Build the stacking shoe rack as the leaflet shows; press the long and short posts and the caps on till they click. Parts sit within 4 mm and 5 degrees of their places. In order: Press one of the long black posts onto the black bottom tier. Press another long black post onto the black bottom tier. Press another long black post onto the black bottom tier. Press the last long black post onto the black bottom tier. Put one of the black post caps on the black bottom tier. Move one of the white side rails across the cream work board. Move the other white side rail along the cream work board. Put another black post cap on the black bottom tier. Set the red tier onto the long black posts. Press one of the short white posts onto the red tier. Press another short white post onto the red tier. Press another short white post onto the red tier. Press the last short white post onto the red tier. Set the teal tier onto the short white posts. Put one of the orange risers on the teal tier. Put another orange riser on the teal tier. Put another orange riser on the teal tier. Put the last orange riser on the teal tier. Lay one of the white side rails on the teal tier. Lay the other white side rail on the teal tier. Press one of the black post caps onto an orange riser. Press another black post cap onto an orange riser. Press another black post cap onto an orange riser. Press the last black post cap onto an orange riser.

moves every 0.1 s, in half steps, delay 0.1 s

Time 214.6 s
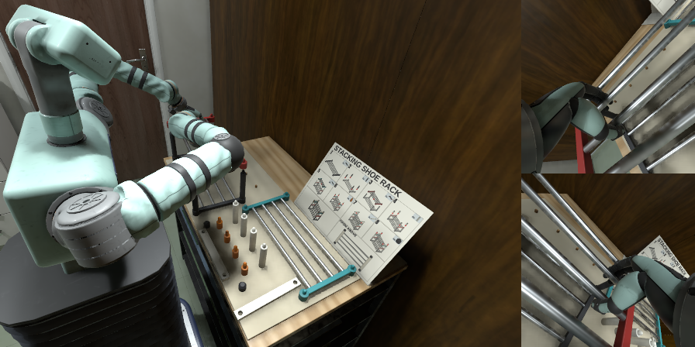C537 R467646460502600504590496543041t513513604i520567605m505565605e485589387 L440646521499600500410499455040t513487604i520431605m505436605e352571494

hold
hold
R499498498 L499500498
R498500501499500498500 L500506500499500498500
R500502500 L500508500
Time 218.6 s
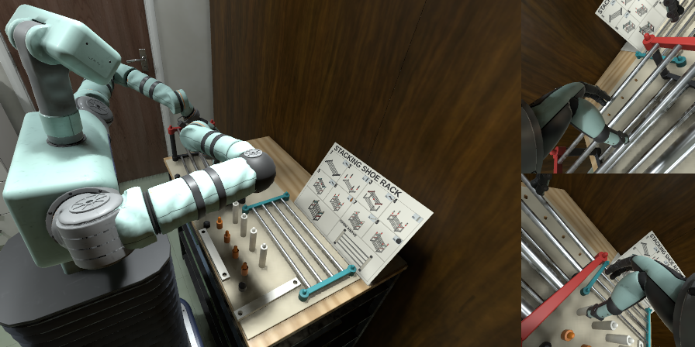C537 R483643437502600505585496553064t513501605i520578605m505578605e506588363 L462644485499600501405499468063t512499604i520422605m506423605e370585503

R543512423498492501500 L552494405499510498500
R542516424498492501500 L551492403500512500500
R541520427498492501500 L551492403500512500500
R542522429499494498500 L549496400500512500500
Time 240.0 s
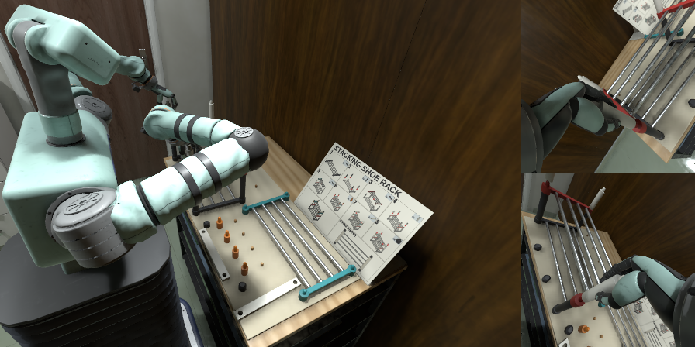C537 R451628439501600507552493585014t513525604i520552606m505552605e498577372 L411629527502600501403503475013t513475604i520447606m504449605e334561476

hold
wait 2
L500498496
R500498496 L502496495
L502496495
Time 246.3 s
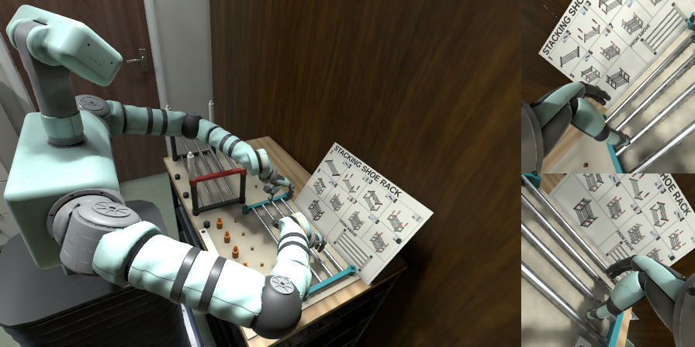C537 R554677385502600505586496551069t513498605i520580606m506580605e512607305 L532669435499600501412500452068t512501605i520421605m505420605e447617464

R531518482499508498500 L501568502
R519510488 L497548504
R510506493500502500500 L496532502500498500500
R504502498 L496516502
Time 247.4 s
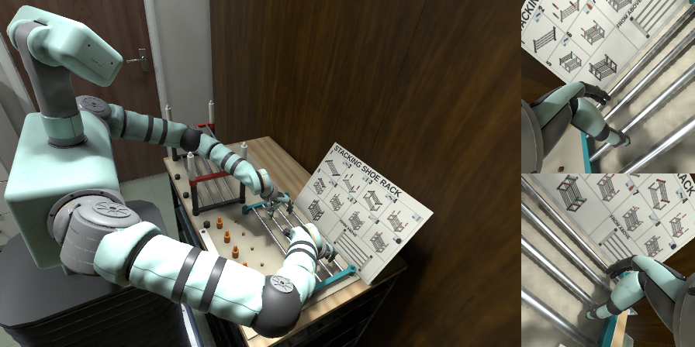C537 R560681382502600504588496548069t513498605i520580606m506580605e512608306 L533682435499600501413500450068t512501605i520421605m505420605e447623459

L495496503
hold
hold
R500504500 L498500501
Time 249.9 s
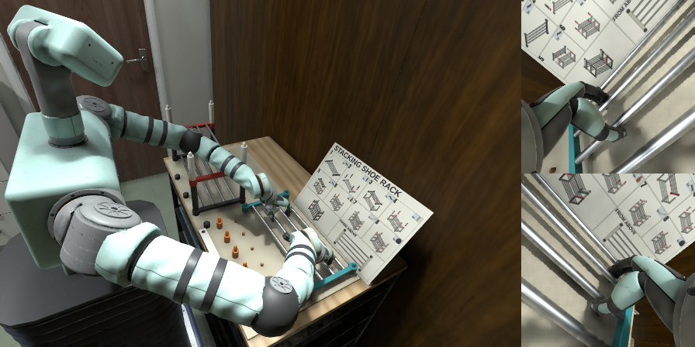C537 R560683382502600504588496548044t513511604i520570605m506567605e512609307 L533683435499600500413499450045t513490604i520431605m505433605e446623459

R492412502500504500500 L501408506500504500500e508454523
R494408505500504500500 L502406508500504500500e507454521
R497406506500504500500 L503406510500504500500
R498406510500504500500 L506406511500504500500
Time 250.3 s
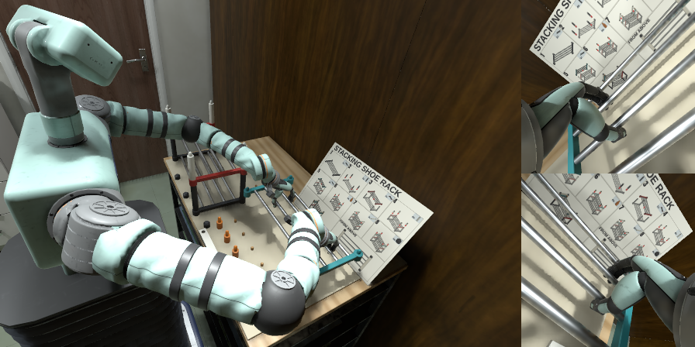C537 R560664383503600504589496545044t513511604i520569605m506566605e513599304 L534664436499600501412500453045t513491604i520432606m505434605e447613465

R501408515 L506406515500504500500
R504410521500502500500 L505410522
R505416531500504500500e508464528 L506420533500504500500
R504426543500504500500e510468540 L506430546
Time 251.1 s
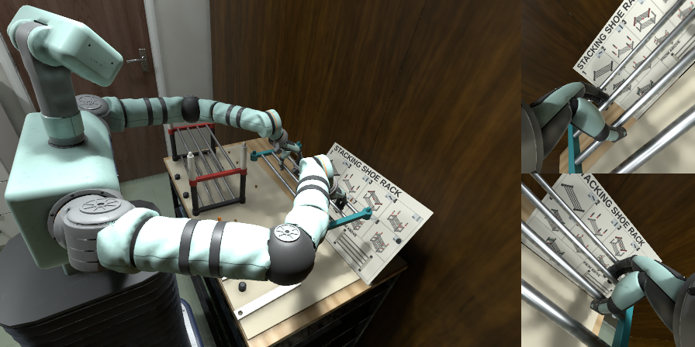C537 R561639402502600504591497541043t513511604i520569605m506566605e516587320 L537639456499600501409499458044t514490604i520432606m505434605e444601474

R457472574499504498500 L464472578500504500500t498491500m500503500
R441460565501506497500 L452462568500506500500
R431454554501508497500 L446454560500506500500e452478550
R429452546500508500500 L445454554500506500500
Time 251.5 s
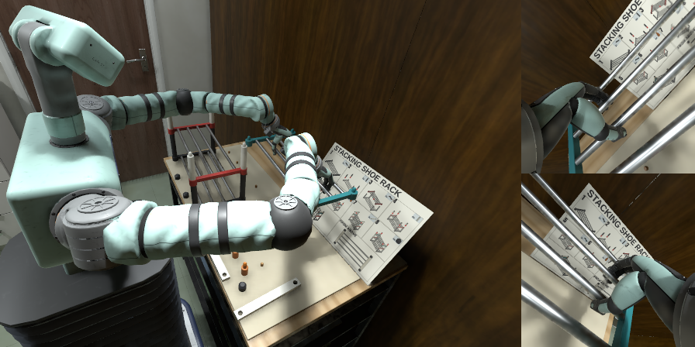C537 R550632416503600504593496537043t513512604i520569605m506566605e515583332 L528632472499600501408499461044t513490605i520432606m505434605e434598486

R429454546500506500500 L444452552500508500500
R431454549500506500500 L446452553501508502500
R432454551500506500500 L445456556499506503500
R432456551500506500500 L447456559498506501500
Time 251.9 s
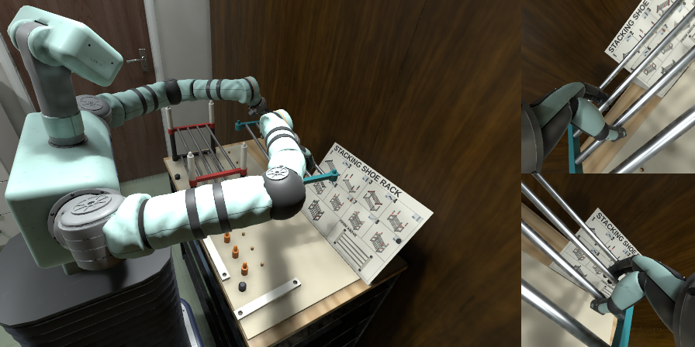C537 R535622427503600503595496532043t513512604i520569605m506565605e512576343 L517623484499600501406499466044t513490605i520432606m505434605e422594495

R434460555500506500500 L448458561500506500500
R437464557500506500500 L446462562501506502500
R445472554500504500500 L452470559501506502500
R453478547500504500500 L461478550500504500500
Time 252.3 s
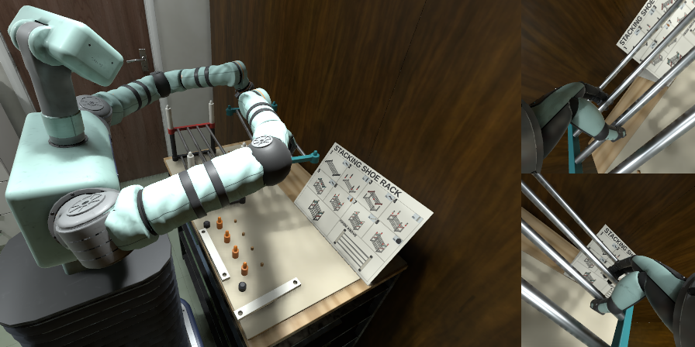C537 R522616440503600503596496528043t514512604i520569605m506565605e506570357 L506616498499600501404499470044t512490605i520432606m505434605e410591500

R467488533 L473488534500502500500
R480496517503502501500 L483494520500502500500
R491498505 L494496505
R496496497
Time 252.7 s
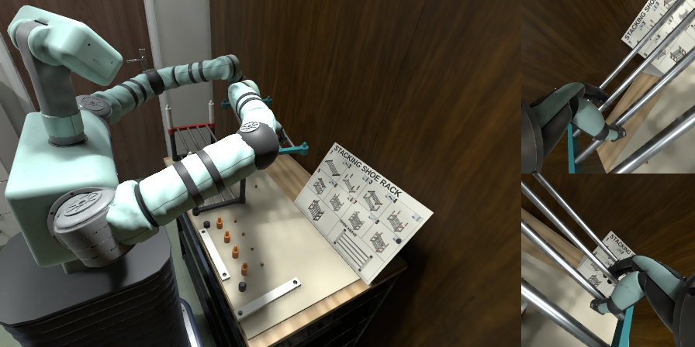C537 R517615446503600503597496526043t513512604i520569605m506565605e502569363 L502615504499600501404499472044t512490605i520432606m505434605e406591501

hold
hold
hold
hold
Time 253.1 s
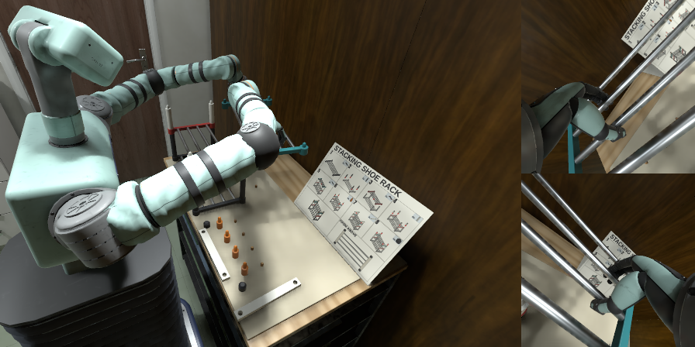C537 R517615446503600503596496526043t513512604i520569605m506565605e502569363 L502615503499600501404499472044t512490605i520432606m505434605e406591501

R500496496
R501496493 L499494494
hold
R499496494 L499496494
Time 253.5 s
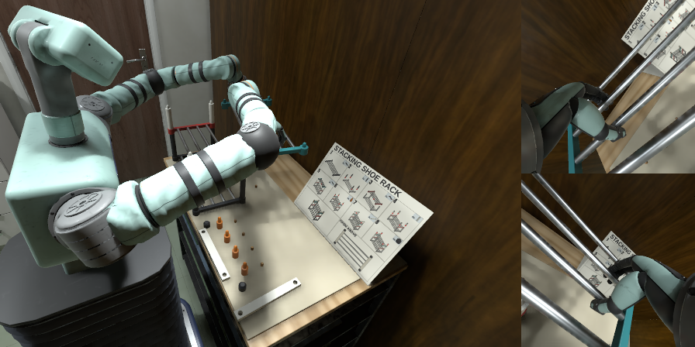C537 R517615445503600503596496526043t513512604i520569605m506565605e502569363 L502615503499600501404499472044t512490605i520432606m505434605e406591501

hold
hold
Lt501492499 B497501502
L498494496 B487506510
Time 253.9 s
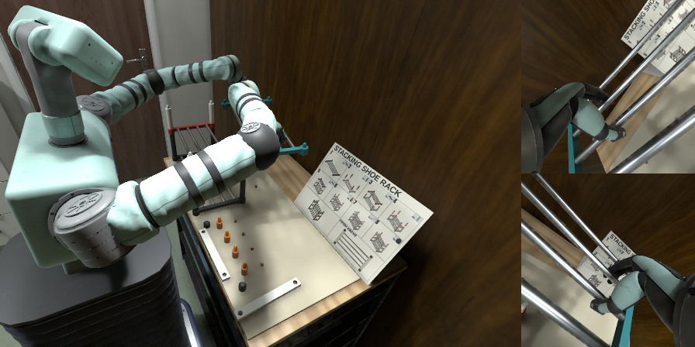C537 R517615446503600503596497526043t513512604i520569605m506565605e502569363 L502615503499600501404499471044t512490605i520432606m505434605e405591501

B474512522
B462518532
B454522538
B452523539
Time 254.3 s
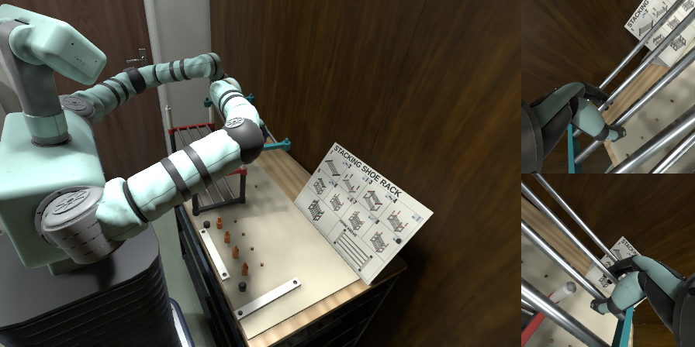C537 R493615454502600504594496535043t513512604i520569605m506565605e486568371 L473615510499600501407499463044t513490604i520432606m505434605e376590500

B456521536
B466516528
B479510517
hold
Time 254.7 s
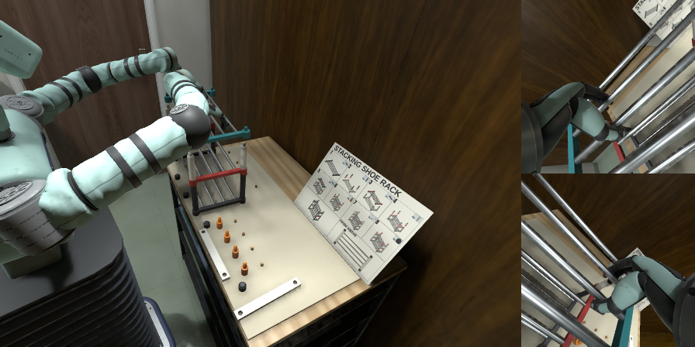C537 R467614460503600504590496542042t513512604i520569605m506565605e469569377 L442614515500600501411500455044t513490604i520432606m505435605e350591496

hold
hold
hold
hold
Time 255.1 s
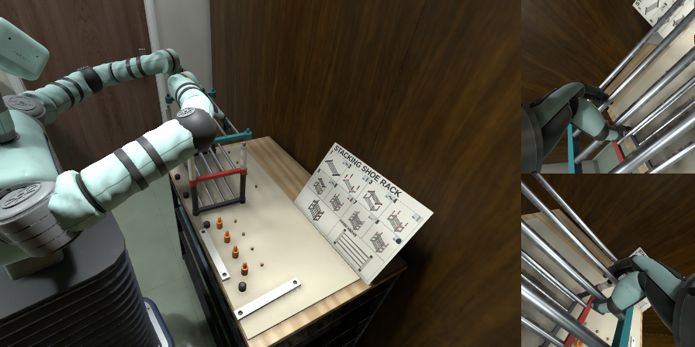C537 R470615461502600504590497542042t513512604i520569605m506565605e469569377 L445616515499600500411499455044t513490604i520432606m505435605e349591496

hold
hold
hold
hold
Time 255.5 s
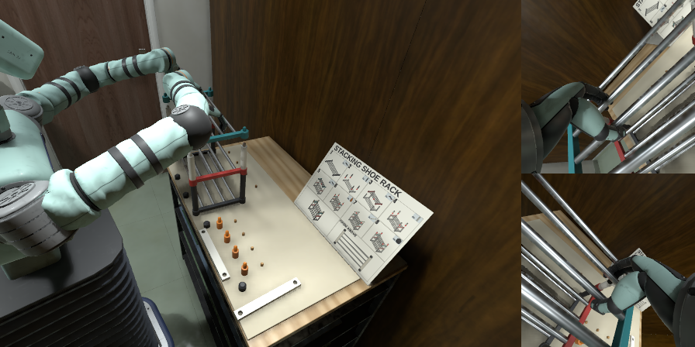C537 R468615460502600504590496543042t513512604i520569605m506565605e468569377 L443615515499600501411499455044t513490604i520432606m505435605e349591496

hold
R496504497499500503500 L496504497499500503500
R494512497498500505500 L496512497498502505500
R495508496 L499508498
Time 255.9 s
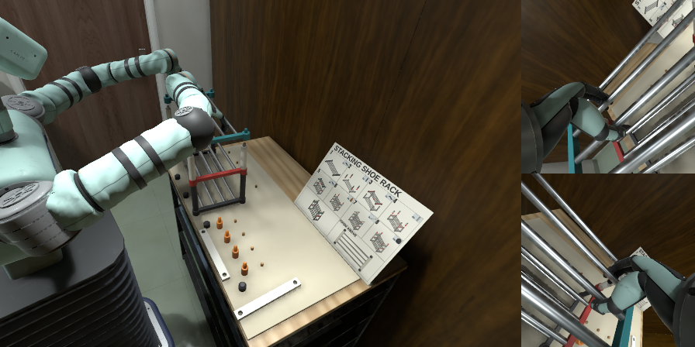C537 R468617461500600503591499542042t513512604i520569605m506565605e469570377 L443617515497600500410497456044t513490604i520432606m505435605e350591496

L501498497499500503500
hold
R500496496
R498496496500500500500
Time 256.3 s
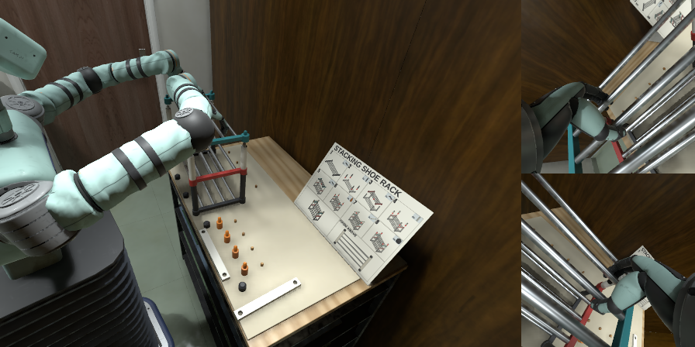C537 R468617461499600503591499542042t513512604i520569605m506565605e469570377 L444618515496600499410496456044t513490604i520432606m505435605e350591496

R495498496 L495496496
R495502496 L495500494
R497506495 L497504495
R500508496 L498508496
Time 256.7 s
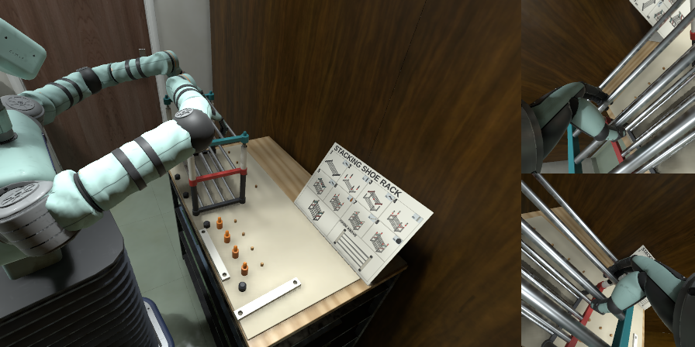C537 R467619461499600503591499542042t513512604i520569605m506565605e469571378 L443619515496600499410496456044t513490604i520432606m505435605e350592496

R501510497 L498510496
R499512498 L498510496
R498510496 L500510496
R500508496 L499508494
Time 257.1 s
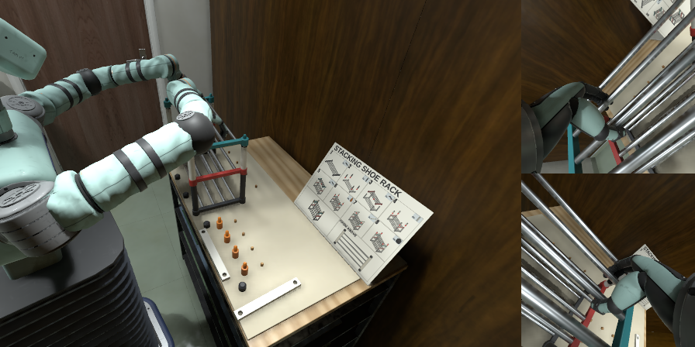C537 R468622461499600503591499542042t513512604i520569605m506565605e469573378 L443622515496600499410496456043t513490604i520432606m505435605e349593496

R500506496 L499504494
R499504494 L500502496
hold
hold
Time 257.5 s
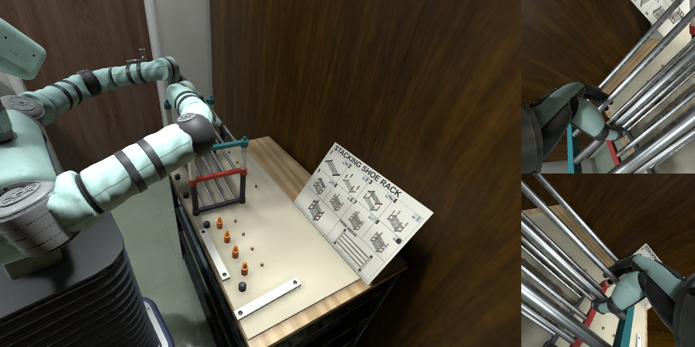C537 R468623460500600503591499542041t513513604i520568605m506564605e469573378 L443623515496600499410496456042t513489604i520432606m505435605e349594496

hold
Rt500503500i500498500m500499500 Lt500497500i500503500m500501500
R500496496t500499500i500500501m500501500 L500494496t500501500i500499500m500499500
R500494496i500501500
Rt500498500i500501500m500502500 Lt500501500i500498500m500498500
Rt500498500i500502500m500503500 Lt500502500i500498500m500497500
Rt500498500i500503500m500503500 Lt500503500i500497500m500497500
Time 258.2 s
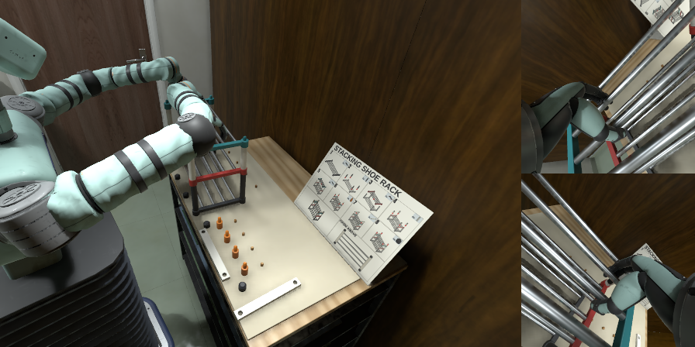C537 R468623460499600503591499542045t513510604i520571606m506566605e469573378 L443623515496600499410496456047t512491604i520430606m505433605e349594496

Rt500491500i500508500m500510500 Lt500509500i500492500m500490500
Ri500508499m500510500 Lt500507500m500490500
Ri500504499
R499496498m500504500 L501494497i500499500
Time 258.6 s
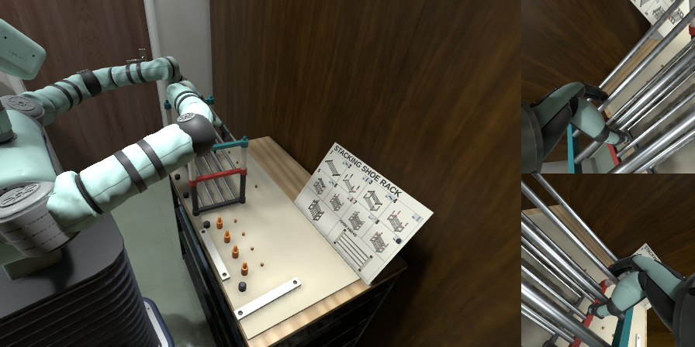C537 R468623460500600503591499542062t513503604i520578605m506576605e469573378 L443623515496600499410496456063t512499604i520422606m505423605e349594496

R499490498i500499500 L500484496
R498482496 L500472496
R500466496 L499450494502498499500
R501454493500498500500 L501434488
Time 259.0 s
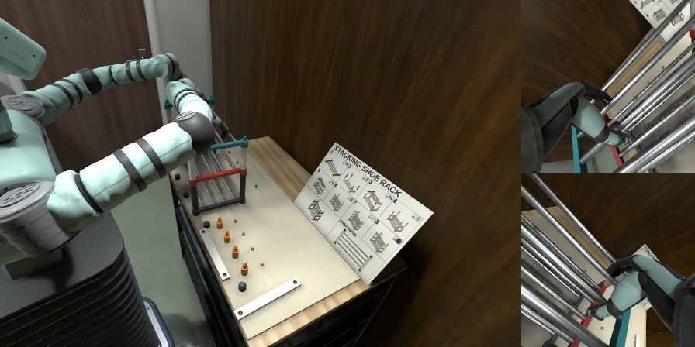C537 R468619461499600503591499542063t513501604i520577605m506577605e469571378 L443617515496600499411496455064t512499604i520422606m505422605e350591496

R504456487500494500500 L508436473500496500500
R508464480500488500500 L520448456500496500500
R515476465500484500500 L532468436500496500500
R523488450500482500500 L542484420500496500500
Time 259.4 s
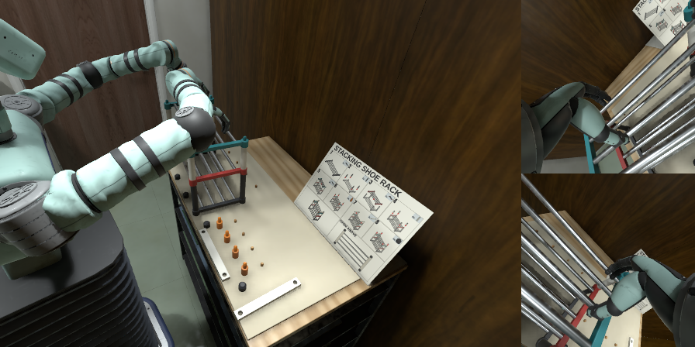C537 R469612457500600503587499550063t513501604i520577605m506577605e472568372 L447607506496600499412496453064t512499604i520423606m505422605e355585495

R530502437500480500500 L546498411500496500500
R534512431500478500500 L544508407500496500500
R534518426500478500500 L546514406
R533524424500478500500 L546516406501498497500
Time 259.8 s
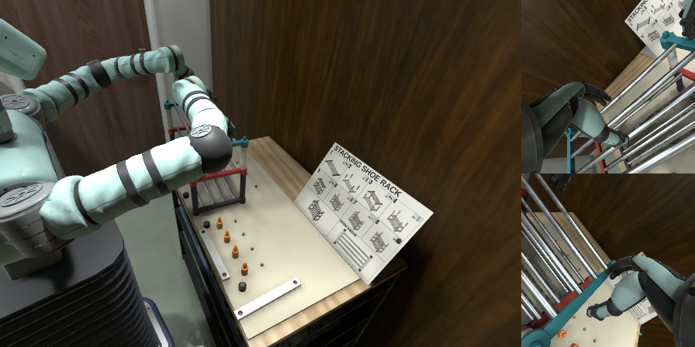C537 R477614443500600503578498563063t513501604i520577605m506577605e482572355 L458609487496600499413496450064t512499604i520423606m505422605e366584492

R534530426500478500500 L549514404501496497500
R534534431500480500500 L551510403
R532538431500480500500 L550504406500498500500
R529540431500480500500 L549498409500496500500
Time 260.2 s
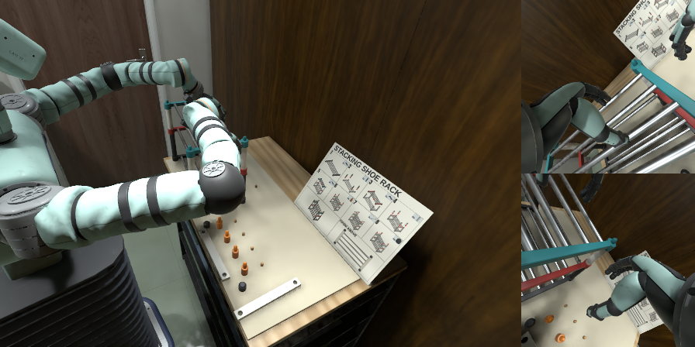C537 R484622427500600504566497575063t513501604i520577605m506577605e488579336 L469612466496600500415497448064t512499604i520423606m505422605e381582484

R527542432500480500500 L546498406499496498500
R525544435500480500500 L541504402499496498500
R521550441500480500500 L535522407501494497500
R520556447500482500500 L528540415501492497500
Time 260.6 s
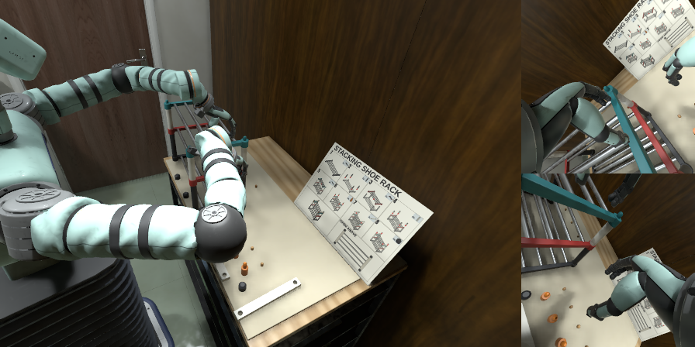C537 R490633413499600504554497584063t513501604i520577605m506577605e488586318 L479614446497600500417497445064t512499604i520423606m505422605e395580472

R517560451500484500500 L519556425499492498500
R513562452500484500500 L513568430499492498500
R511562452500486500500 L509576435501492497500
R511560447500490500500 L508580437501492497500
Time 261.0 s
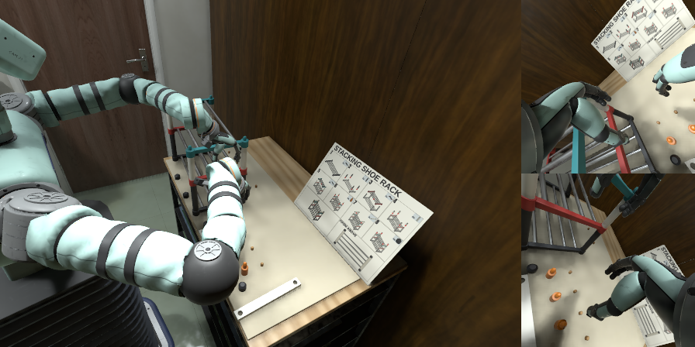C537 R494647402499600505543496590063t513501604i520577605m506577605e486592307 L484629430498600500421498439064t512499604i520423606m505422605e404586461

R512556444500490500500 L505584441499492498500
R514554441500490500500 L503586444499492498500
R516552440500492500500 L504588451501492497500
R514552441500492500500 L504590455502494499500
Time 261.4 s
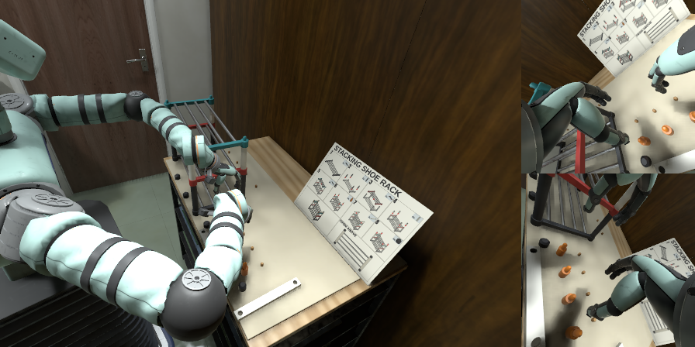C537 R498660389499600505537496593063t513501604i520577605m506577605e482595296 L485649418498600500425499434064t512499604i520423606m505422605e410596451

R513550448500492500500 L501590459500494500500
R511544456499492498500 L498588465499494498500
R507538465499492498500 L498576474501494497500
R505532475500494500500 L499560485501496497500
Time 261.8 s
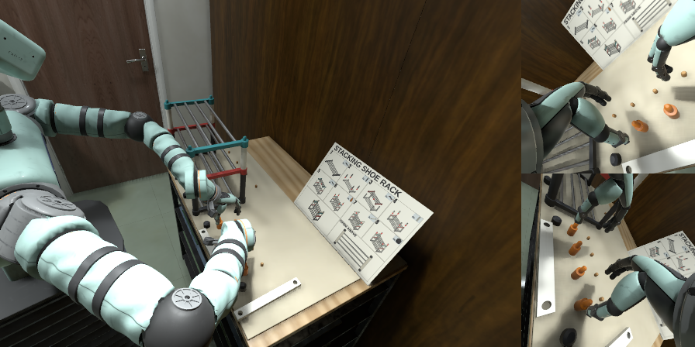C537 R500671379499600505531496595063t513501604i520577605m506577605e479596291 L486669410498600501428499431064t512499604i520423606m505422605e412608440

R502522486 L498540492499498498500
R499514494500498500500 L497524495
L497510499
hold
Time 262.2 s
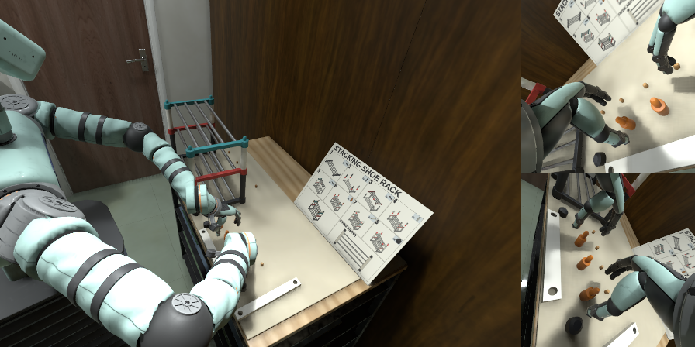C537 R501675377498600505529496596063t513501604i520577605m506577605e479597291 L486675408499600500428499430064t512499604i520423606m505422605e412612437

hold
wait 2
R496498502
R495498503 L496496505
R494496505 L494496505
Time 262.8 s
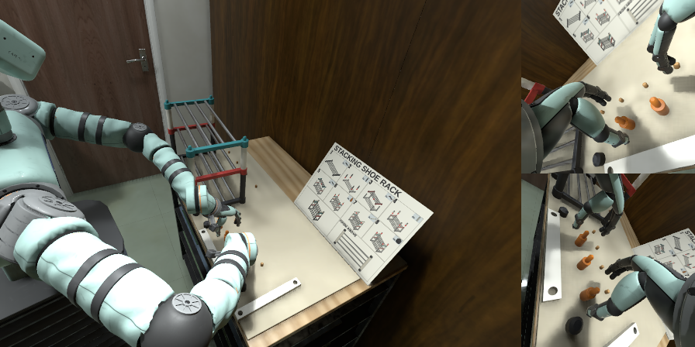C537 R501675377498600505529496596063t513501604i520577605m506577605e479597291 L486675409499600500428499430064t512499604i520423606m505422605e412612438

hold
hold
hold
R496510497499500498500 L496508500500498500500
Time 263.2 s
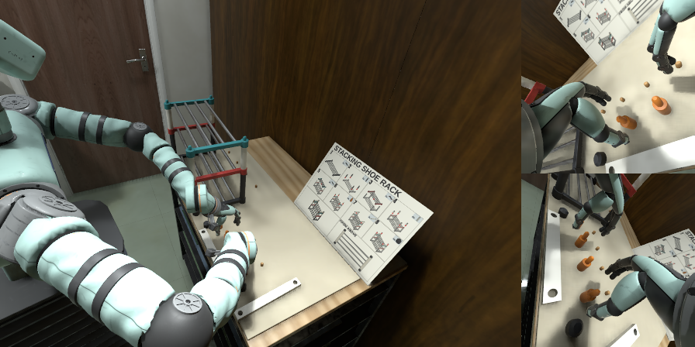C537 R501675378498600505529496596063t513501604i520577605m506577605e479598291 L486675409499600500428499430064t512499604i520423606m505422605e412612438

R495522496 L493522499
R497534499 L493534499
R498538501 L494540501502500499500
R496534502 L496534500
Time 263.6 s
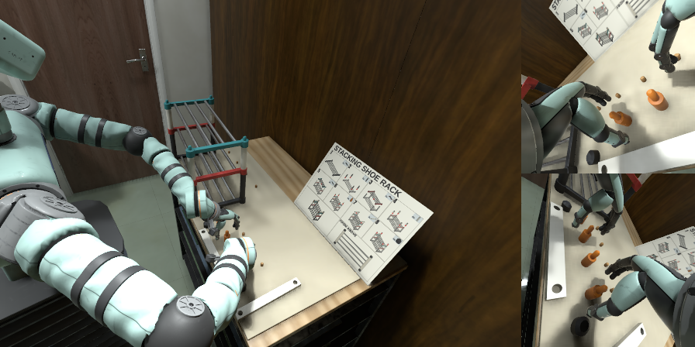C537 R501682377499600504529496596063t513501604i520577605m506577605e480602293 L485683409499600501429500430064t512499604i520423606m505422605e411616436

R496524502 L496522497500500500500
R496512500 L495510498
L496502500
hold
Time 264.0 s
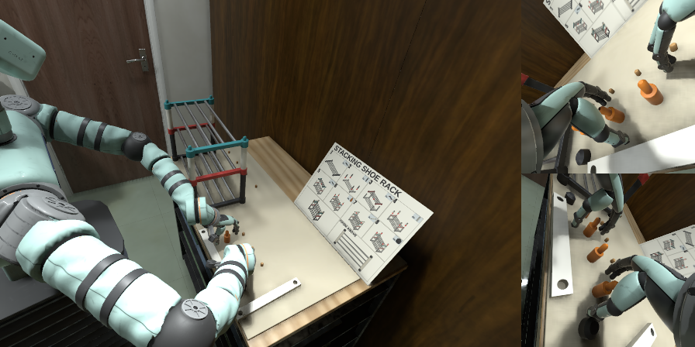C537 R501686377499600504529496596063t513501604i520577605m506577605e480605293 L485687409499600501429500430064t512499604i520423606m505422605e410619434

hold
R498498501500498500500t500505500i500496500m499497500 L499498503t500496500i500501500m500503500
R501500502t500510500i500490500m499491500 L500498504t500490500i500507500m500508500
Rt499514500i500487500m500488500 L499498503t500487500i500511500m500512500
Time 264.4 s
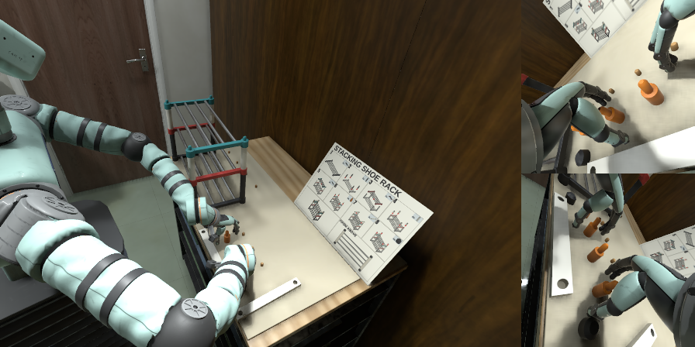C537 R501687378499600504528496596056t513505604i520573605m505574605e480605294 L485687409499600501429500430058t512496604i520424606m505425605e410619434

Rt499513500i500487500m500488500 Lt500487500i500510500m500512500
Rt500511500i500488500m500488500 Lt500489500i500511500m500512500
Rt500509500i500488500m500488500 Lt500490500i500512500m500512500
Rt500509500i500488500m500488500 Lt500491500i500513500m500512500
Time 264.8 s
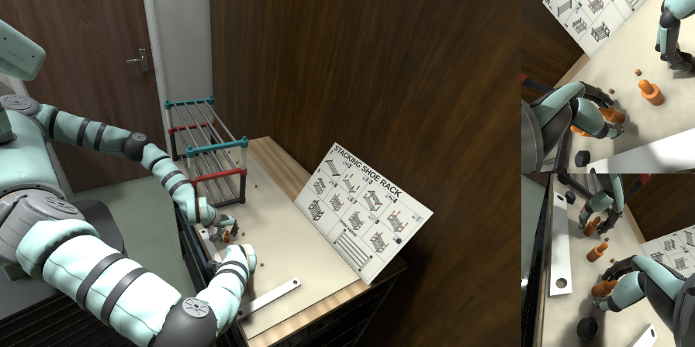C537 R501687378499600504528496596026t513519604i520558605m505559605e480605294 L485687409499600501429500430029t512481604i520439606m505440605e410619434

Rt500509500i500495500m500490500 Lt500491500i500513500m500511500
Rt500508500i499495500m500495500 Lt500491500i500507500m500505500
Rt501502499i499497499m500499499 L497494499t501498499i500503499m500501499
R496492500t501510497i498493498m500496498 L497486499t502489496i499506497m500504497
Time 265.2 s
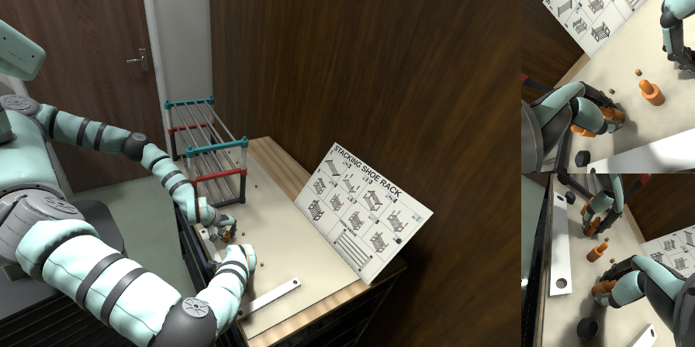C537 R501686378499600504528496596017t512523605i520553606m505552606e480605294 L485687409499600501429500430016t512477605i520447606m506448606e410619434

R497484499t502515495i498491497m500493497 L496472500t502481493i498510496m499509496
R498474501t502516495 L496446502t502478492i498511496m499510496e507468519
R497466504t502517495i499489497m499492497 L495420503t502478492i498513496m499511496e510454524
R494458510500502500500 L495402507500498500500e508448528
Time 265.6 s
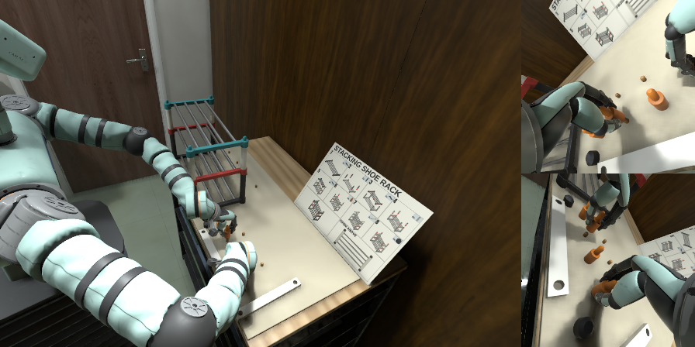C537 R501682378499600504528496596015t512524604i520552606m505551605e480602293 L485676409499600501429500430014t512475604i520448605m505449605e412612438

R493454517 L494392510500496500500e505442527
R491450530500504500500t502518494 L494390514500494500500
R492446540500506500500 L494392519
R491446548500504500500 L492394524501496502500
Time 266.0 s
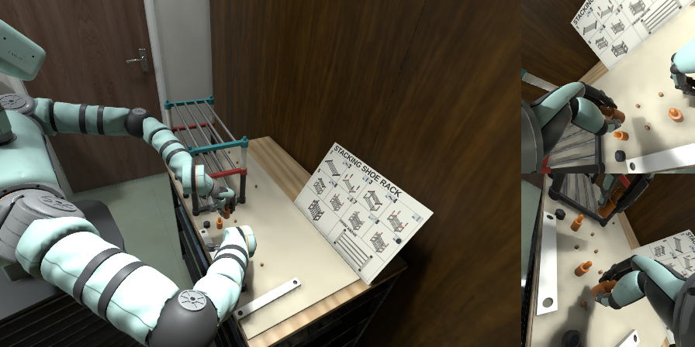C537 R500672384499600504531496595014t512524604i521551606m505551605e481599295 L485653412500600501431500427013t512475604i521448606m505450605e412600445

R491446548500504500500t502519494m500492497 L490396532501494502500
R490444550500504500500i497489496 L487400540
R488446551500504500500t502519493m500492496 L487406548500496500500
R489448548502504499500t502520493 L486410559500494500500
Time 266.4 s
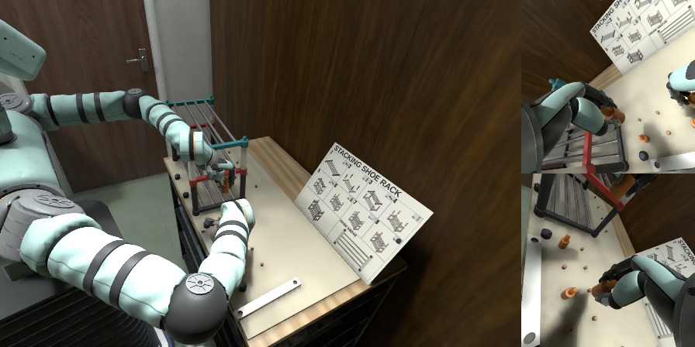C537 R499660395499600504534496594014t512525604i521551606m505551605e484597301 L483632421500600501434501425013t512475604i521448606m505450605e409587452

R488448547502504499500m500491496 L486416568500494500500
R488446547500504500500i497488496 L484426578500496500500
R490444546500504500500t503521492i497488495 L483438583500496500500
R491442543499504498500 L480450592501494502500
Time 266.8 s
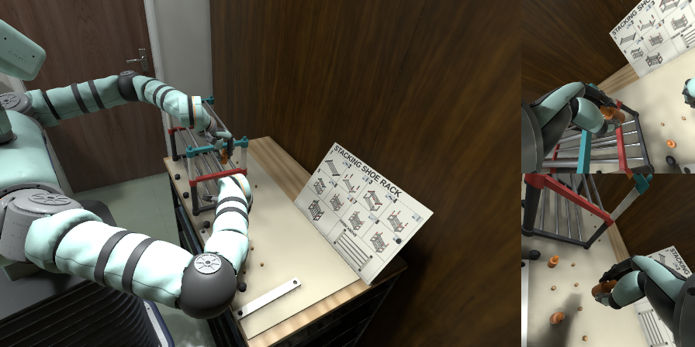C537 R497649405499600505537496593014t512525604i520551606m505551605e487595309 L480617438500600501436500423013t512475604i521448606m505450605e402579463

R490440541502504499500i498487495e510476540 L479458594
R491440543502506499500t503521492m500490495 L477468598500496500500
R492442545500506500500 L476476601500496500500
R493444547500504500500 L478484604502496499500t504479492i497513495
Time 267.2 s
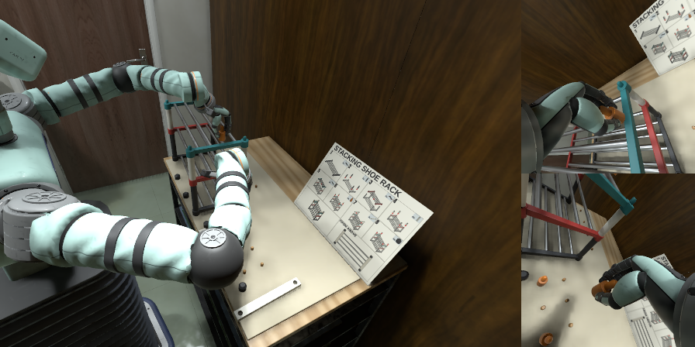C537 R496637414499600505540496591013t512525604i521551606m505551605e489589317 L475610459499600501439500421013t512475604i521448606m505450605e393578474

R494446548502504499500 L480492605502496499500
R495448550502504499500 L481496607500496500500
R494450553500504500500 L483498606500496500500
R492454554500506500500 L484500603502496499500
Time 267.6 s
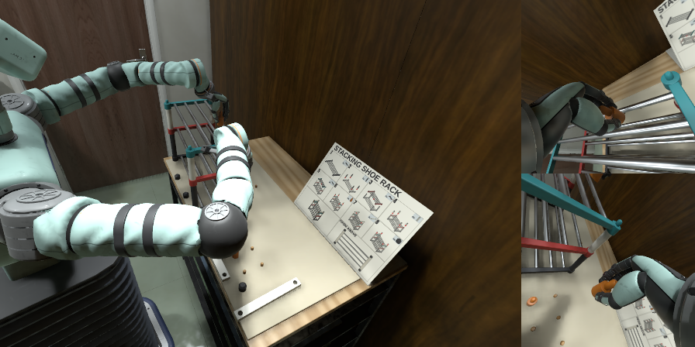C537 R495626426499600505543496590013t513525604i521551606m505551605e489585329 L472609483499600501441500419013t513475604i521448606m505450605e385581482

R490456555 L487504601502496499500
R493456556501504497500 L488506603502494499500
R498456557501506497500 L487504604
R498458557502506499500 L478500601502496499500
